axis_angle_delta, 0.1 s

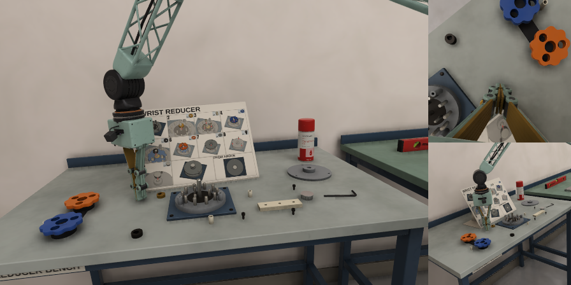R 737 -555 25, 0 0 -100, 71 -70 0, 0. Base. Camera 548 222 367, -7 -97 -25, -99 9 -6

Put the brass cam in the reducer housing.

position: -0.2 0.0 1.4; rotation: -0.42 -0.88 0.24 0.1
base: 0.0 0.0 0.0
